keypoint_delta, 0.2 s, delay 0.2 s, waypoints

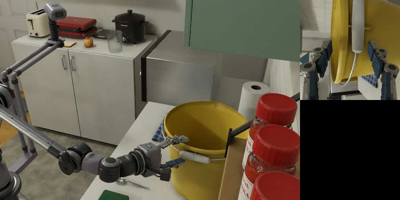R 89 571 666, 80 22 56, -10 97 -24, 60. Camera 822, 0 51 86, 100 0 0

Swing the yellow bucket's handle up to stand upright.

R501468498498506501499496502
